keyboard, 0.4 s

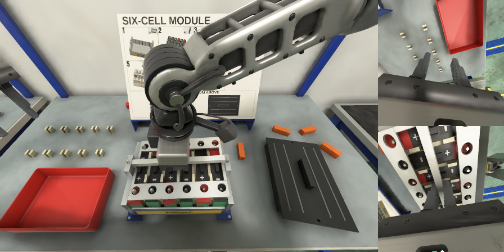R -25 306 162, -1 100 0, 1 0 -100, 11. L -342 215 202, 0 100 0, -49 0 -87, 44. Base. Head 0 49. Camera 432, 0 75 66, 100 0 0

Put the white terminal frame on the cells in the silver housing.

R> a2 f2 s1 j4 x11
